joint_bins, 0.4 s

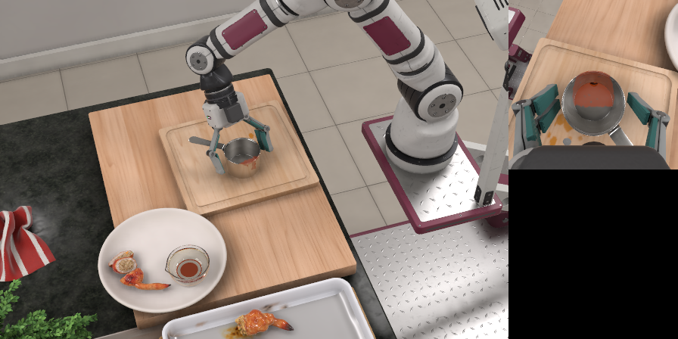R joints -2 27 -20 107 36 71 -144, 724 7 81, -16 49 -86, 95 31 0, 108. Torso joints 381. Camera 1022 1238 1445, -17 -65 -74, -96 28 -3

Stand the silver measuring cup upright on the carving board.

128 128 128 128 128 129 128 230 128
